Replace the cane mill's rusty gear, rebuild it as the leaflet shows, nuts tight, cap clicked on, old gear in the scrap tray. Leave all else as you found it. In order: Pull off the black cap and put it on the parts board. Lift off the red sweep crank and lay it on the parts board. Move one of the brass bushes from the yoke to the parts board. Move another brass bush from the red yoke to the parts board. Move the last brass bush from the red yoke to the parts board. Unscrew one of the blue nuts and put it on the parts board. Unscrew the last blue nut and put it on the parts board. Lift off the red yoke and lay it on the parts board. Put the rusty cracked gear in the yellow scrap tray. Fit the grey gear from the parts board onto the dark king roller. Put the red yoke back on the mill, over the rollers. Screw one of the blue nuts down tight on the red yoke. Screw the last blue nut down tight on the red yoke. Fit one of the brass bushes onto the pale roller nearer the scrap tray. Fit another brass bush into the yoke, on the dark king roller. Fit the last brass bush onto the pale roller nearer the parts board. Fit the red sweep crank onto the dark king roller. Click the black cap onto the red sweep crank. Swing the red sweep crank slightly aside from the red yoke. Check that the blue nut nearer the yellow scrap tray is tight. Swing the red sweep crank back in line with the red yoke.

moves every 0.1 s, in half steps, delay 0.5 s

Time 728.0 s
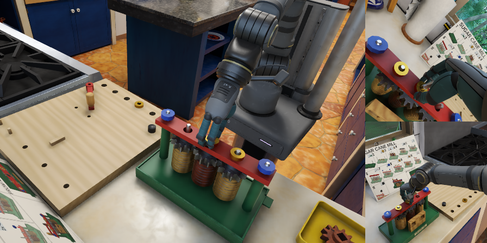C537 R524579341498600500442499419022t512519605i518554606m504555606e576516429

Rt501494500
hold
hold
hold
hold
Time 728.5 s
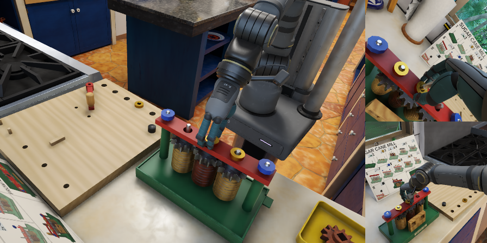C537 R524579341498600500442499419029t512516605i518557606m504558606e576516429

hold
R498494502
R498486502
R498474502
R498460500t500501500
R498444500
R497432504
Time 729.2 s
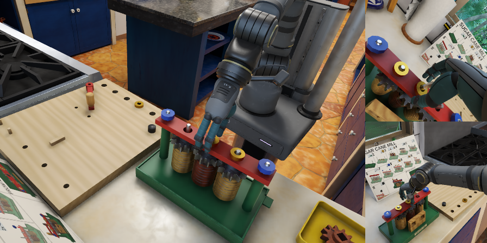C537 R524579341498600500442499419044t513510605i518567606m504567606e576516429

R490422515500502500500
R480422529500504498500
R461442557500510498500
R446472581500516500500
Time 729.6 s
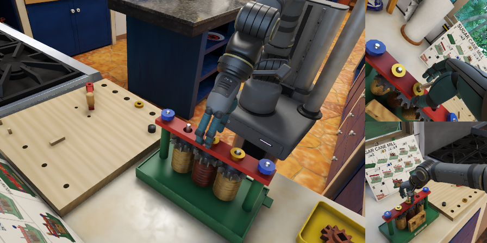C537 R524575341498600500442499419044t513511605i518567606m504567606e577516430

R437496598500520500500
R435506602500522500500
R432510603500522500500
R432512603502522500500
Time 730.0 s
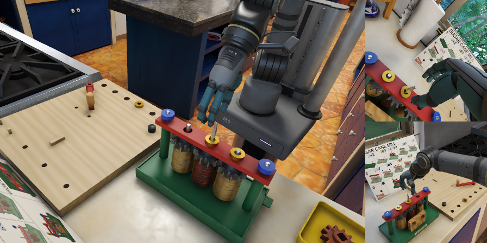C537 R523563343498600500441499419043t513511605i518567606m504567606e577515432

R432512603502522500500
R431512601502520500500
R429512601500522500500
R428512603500522500500
